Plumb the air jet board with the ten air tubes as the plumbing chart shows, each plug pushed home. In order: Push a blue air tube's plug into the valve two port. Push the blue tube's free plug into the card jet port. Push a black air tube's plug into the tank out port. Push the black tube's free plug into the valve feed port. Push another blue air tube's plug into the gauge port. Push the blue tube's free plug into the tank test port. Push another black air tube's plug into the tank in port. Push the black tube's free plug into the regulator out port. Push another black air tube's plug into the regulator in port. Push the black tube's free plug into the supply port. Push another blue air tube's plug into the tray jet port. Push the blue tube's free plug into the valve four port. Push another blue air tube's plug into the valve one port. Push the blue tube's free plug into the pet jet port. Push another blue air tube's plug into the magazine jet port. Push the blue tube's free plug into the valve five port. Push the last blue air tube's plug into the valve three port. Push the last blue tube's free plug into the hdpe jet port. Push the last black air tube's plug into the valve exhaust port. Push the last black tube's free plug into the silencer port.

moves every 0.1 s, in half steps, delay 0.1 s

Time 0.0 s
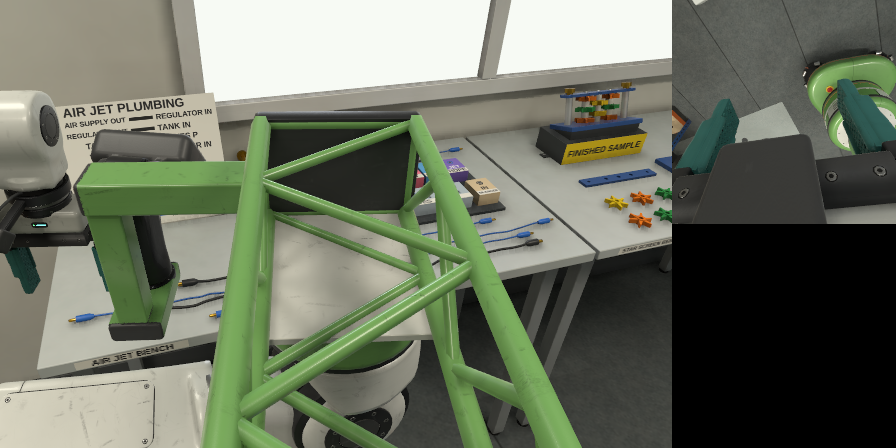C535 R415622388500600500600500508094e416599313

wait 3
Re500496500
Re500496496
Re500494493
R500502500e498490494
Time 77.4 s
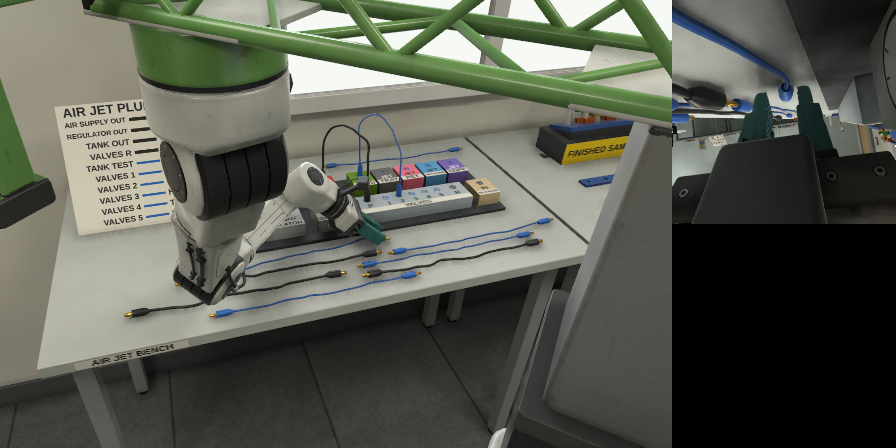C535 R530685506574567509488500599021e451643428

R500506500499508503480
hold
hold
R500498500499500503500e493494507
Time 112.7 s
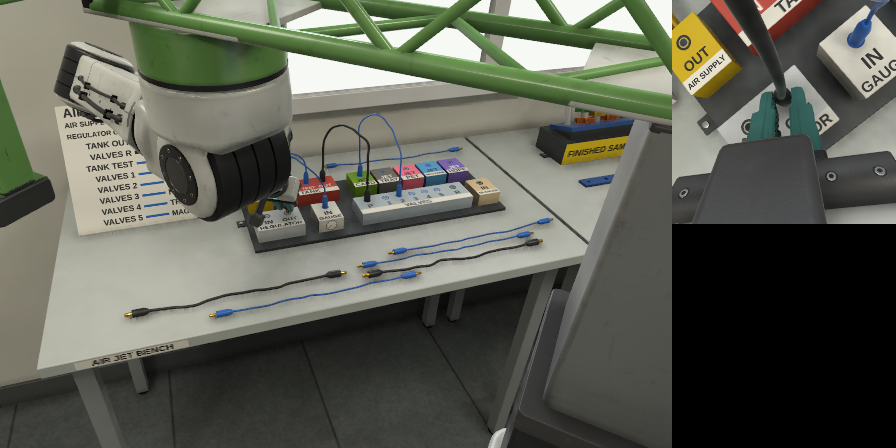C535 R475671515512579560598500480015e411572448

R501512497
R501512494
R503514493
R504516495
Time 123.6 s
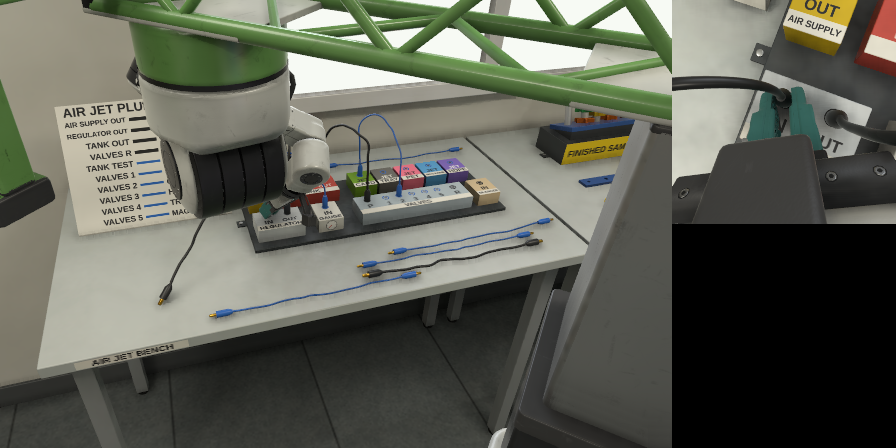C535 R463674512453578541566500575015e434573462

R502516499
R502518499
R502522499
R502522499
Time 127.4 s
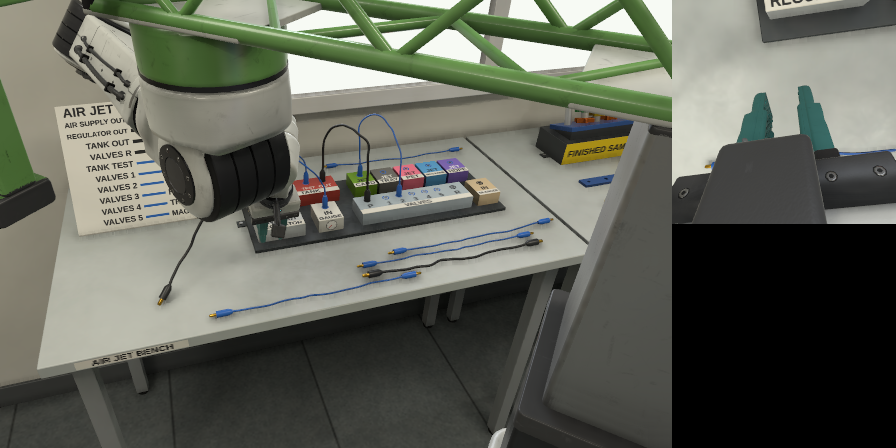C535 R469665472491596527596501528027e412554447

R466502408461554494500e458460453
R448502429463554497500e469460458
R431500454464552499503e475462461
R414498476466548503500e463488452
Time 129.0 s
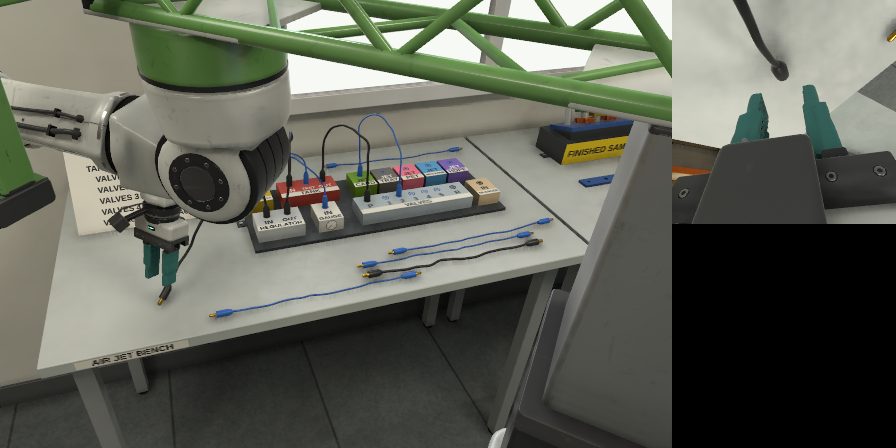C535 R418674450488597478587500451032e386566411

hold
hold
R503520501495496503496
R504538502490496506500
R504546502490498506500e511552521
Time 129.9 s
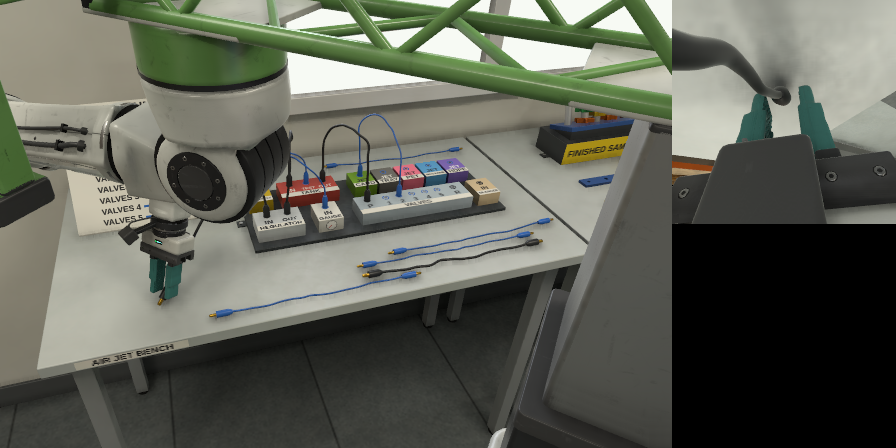C535 R418683450485595472589500453028e388577414

R500498500500500500472
hold
hold
hold
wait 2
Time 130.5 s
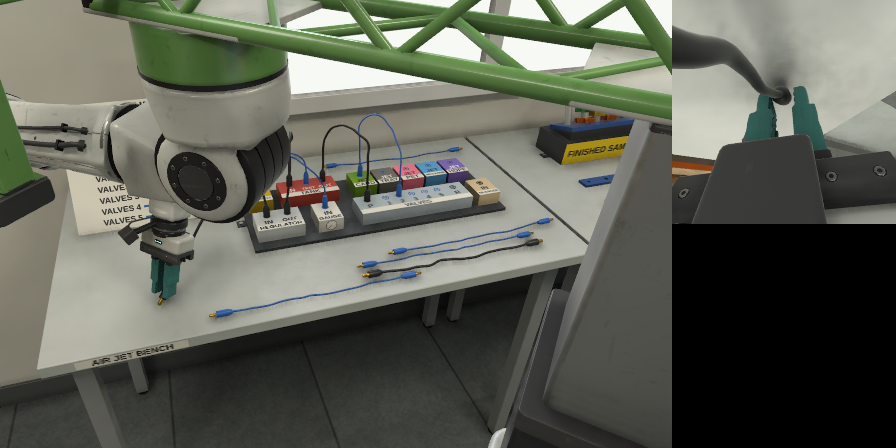C535 R418683450485595472589500453016e388577414

R502496503502500499500
R509474518508502497500
R516452540513504494500
R528440570519506488500e499466506
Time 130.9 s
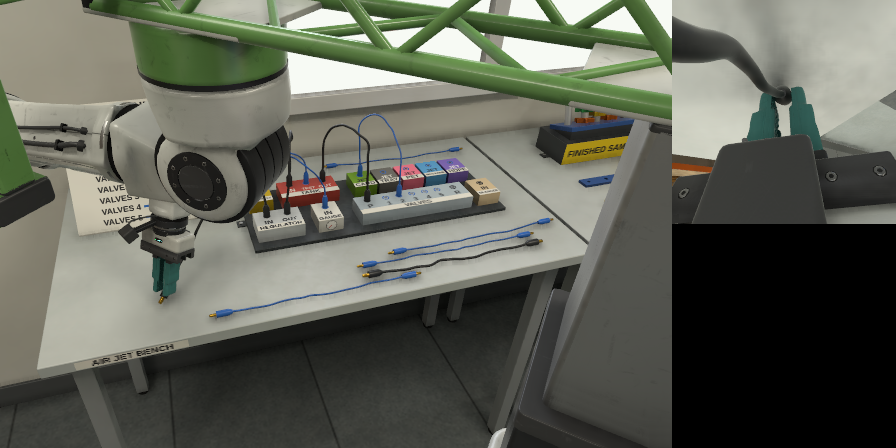C535 R419680453486596476588501453015e388574413

R537442592525506484500
R542446604529508482500
R541454602529508482500e505500508
R545464604530508481500e507510515
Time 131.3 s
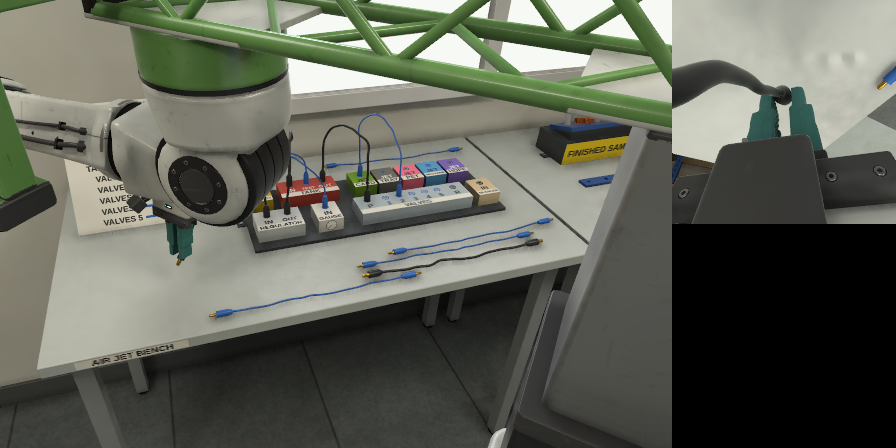C535 R427668472496600493586500448015e388571415

R546474610532508480500e510518520
R544488614530508481500
R539492617530508481500
R542500615529508479500e524554530
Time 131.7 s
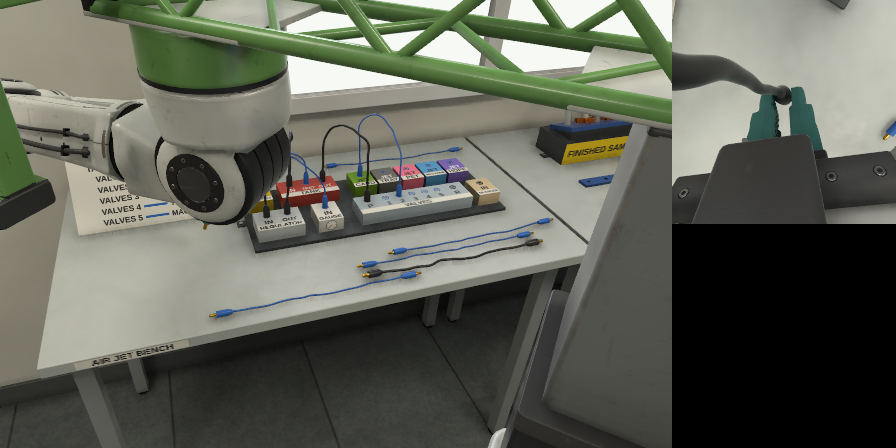C535 R436663496510598514582500443015e392578421

R547498615531508478500e528558530
R545500616529508479500e534562531
R539504615528508477500e540566534
R538508613528508477500e550572537
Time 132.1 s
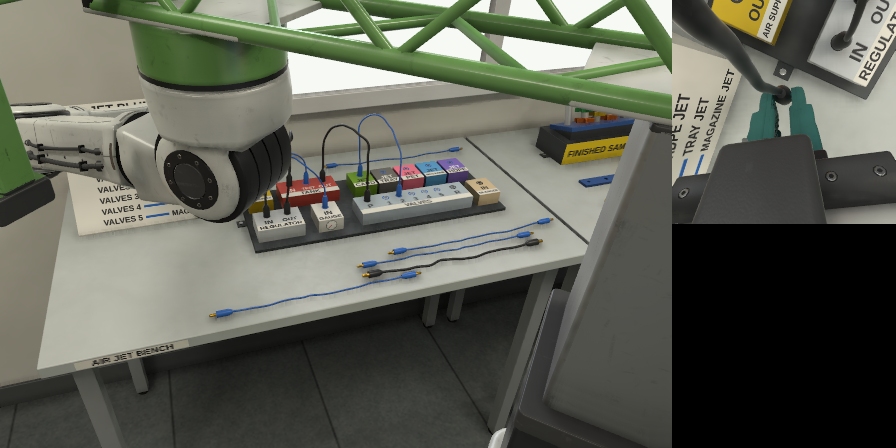C535 R444663520527591533579499438015e399591428

R538510606527506478500e557572537
R531522580521504484500e553562531
R520530551514502491500
R511522524507500496500
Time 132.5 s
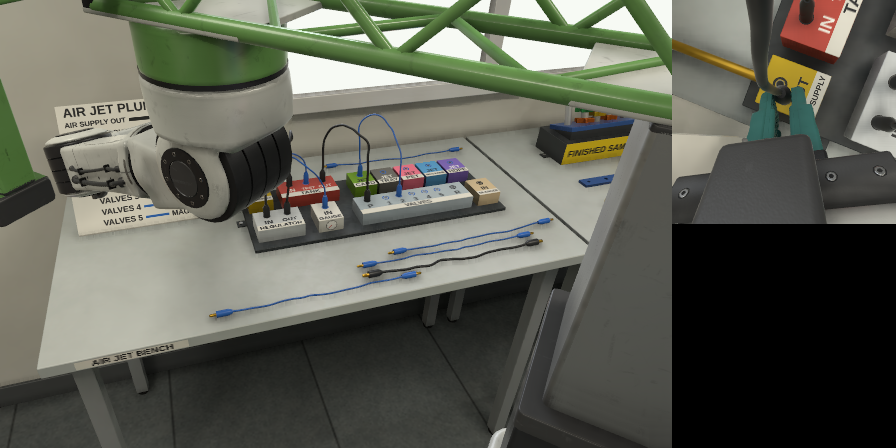C535 R451666539540580545576499434015e409603435

hold
hold
hold
hold
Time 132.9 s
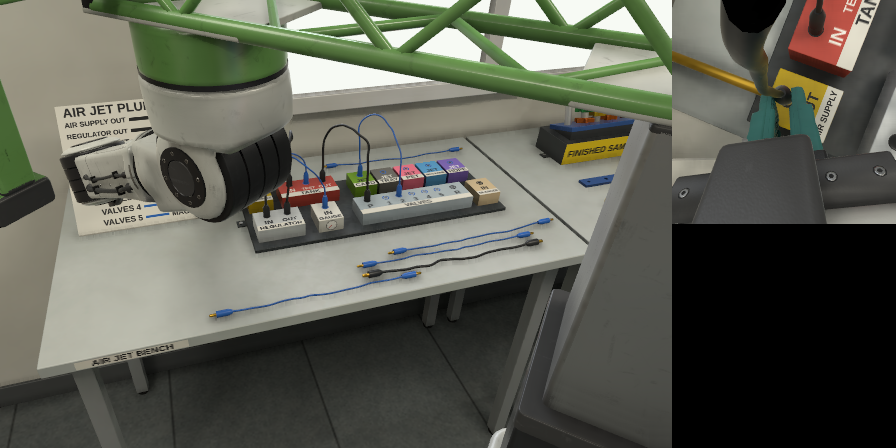C535 R452668541541579547576500435015e410604435

R502502499
R503502501501500502500
R504504500
R502508499
R501510497
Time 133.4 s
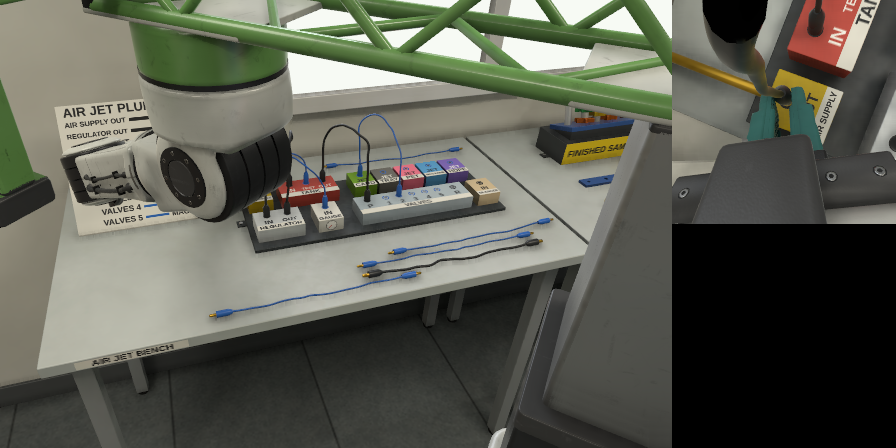C535 R453669541540579547576500435015e411605435

R500510500
R500510500
R500512500
R499512498
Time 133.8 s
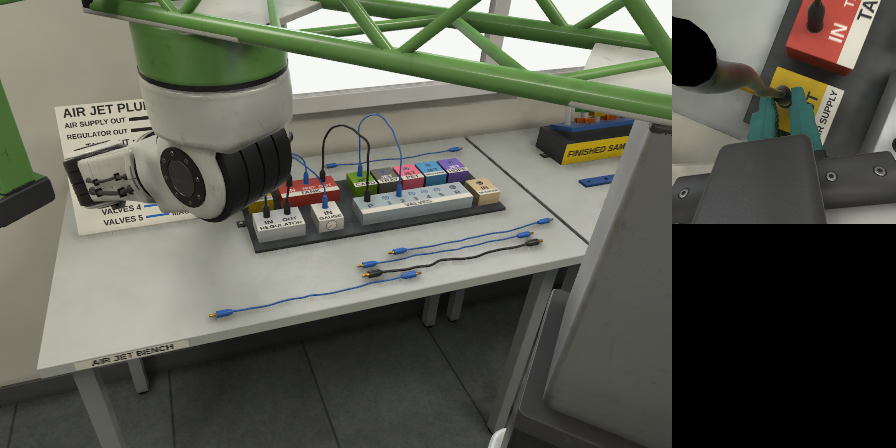C535 R452671541540579547576500435015e412606435

R500514500
R500516500
R500516500
R500516500
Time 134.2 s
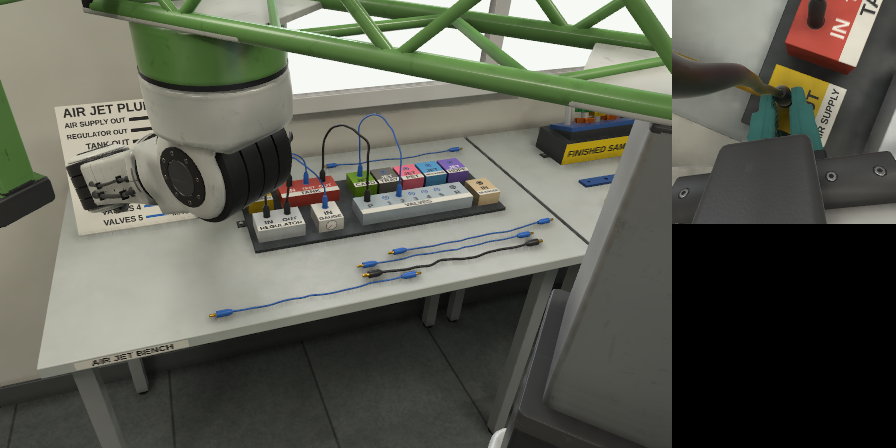C535 R452673541541578547576500435015e412608435

R502518499
R502520499
R501518497
R501520497
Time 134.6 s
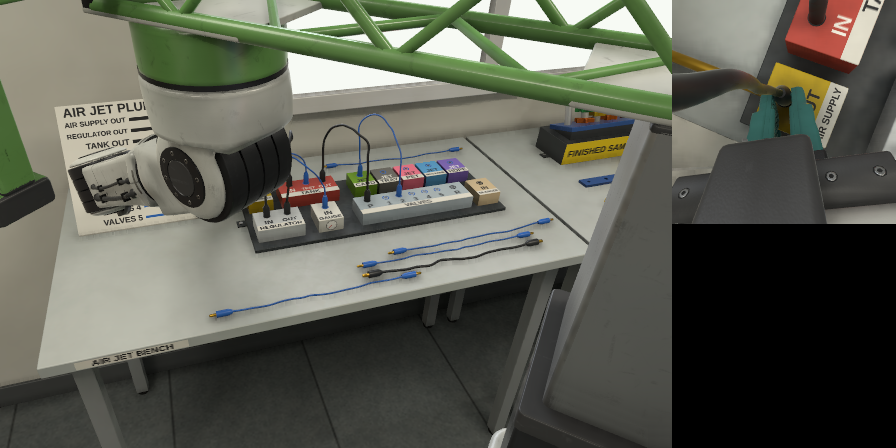C535 R452674541541578548576500435015e413609435

R502524496
R502528496
R500500500500500500500
R502498499497502502500
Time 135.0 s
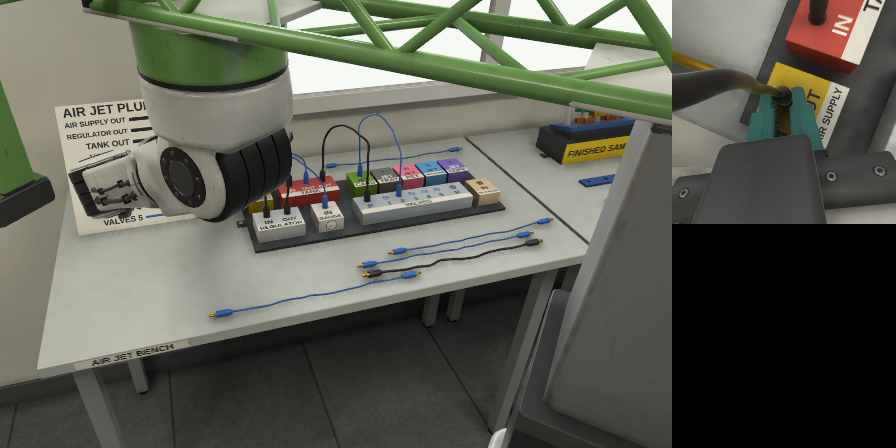C535 R452675541541577548576500435015e413610434

hold
hold
hold
hold
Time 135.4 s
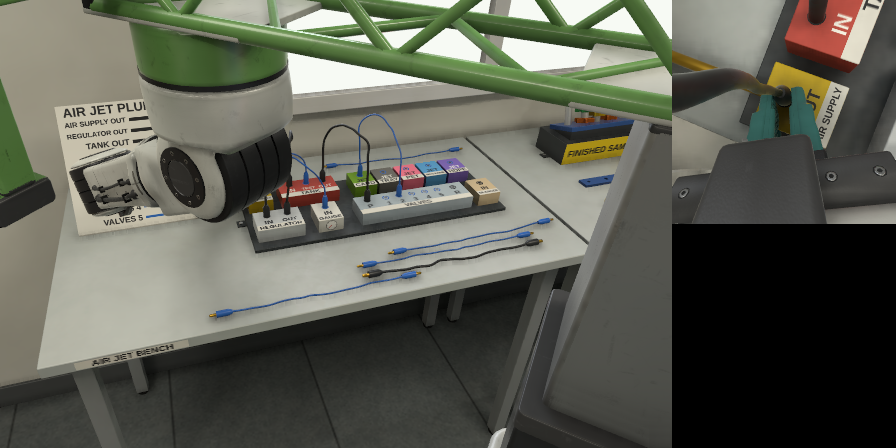C535 R452675541541578547575500434015e413609435

R502498496498500501500
hold
hold
R500498500500500500500
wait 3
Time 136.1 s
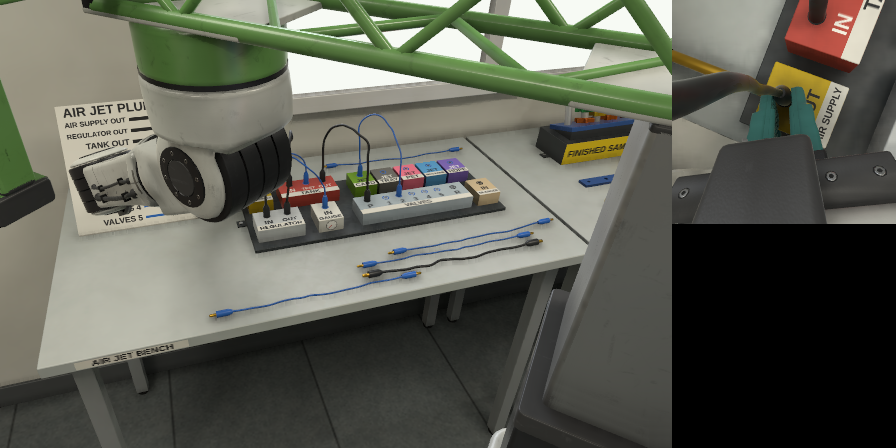C535 R452675541540579547576501435015e413609435

R500498500500500500514
R500498500500500500508
hold
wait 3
R499500498
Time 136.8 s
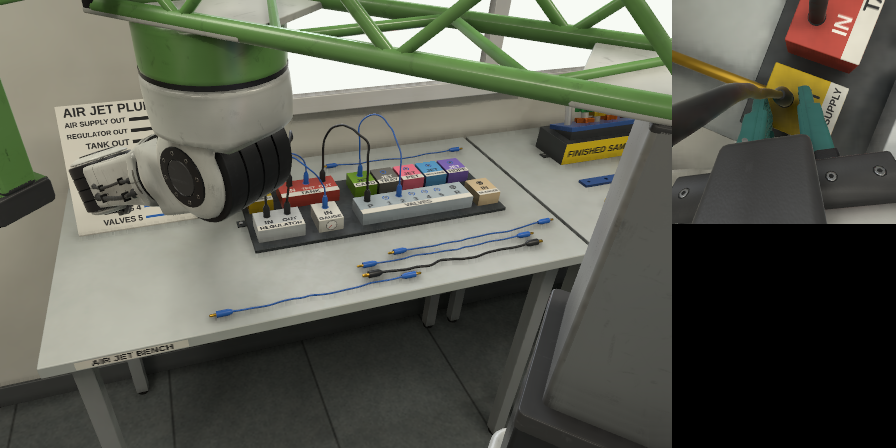C535 R452674541540579547576501435023e413609435

R488488481
R472470459
R465448444497504502500
R469430437493506504500e441452455
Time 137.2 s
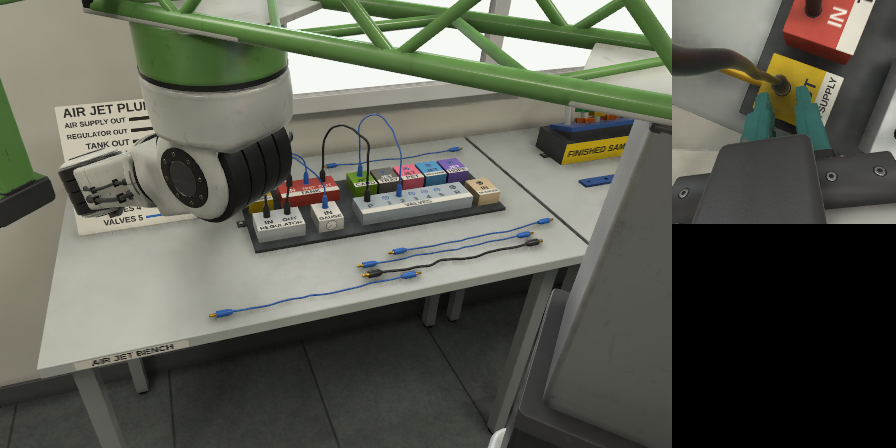C535 R448670536540579547576501435023e406606428

R482418434492508505500e441436459
R491412433491508508500e448428467
R497412431489510509500e456426471
R499414427488510510500e461424472
